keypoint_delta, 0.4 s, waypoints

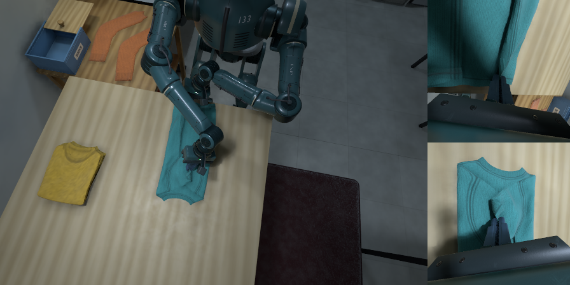R -60 853 199, -38 89 -27, -90 -42 -9, 4. L -88 857 481, -47 87 -15, -88 -46 6, 3. Base. Camera 884, 4 94 33, 100 -4 0

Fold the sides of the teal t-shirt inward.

R500500500504502500496498500 L501501501503503498495499499 B500500500
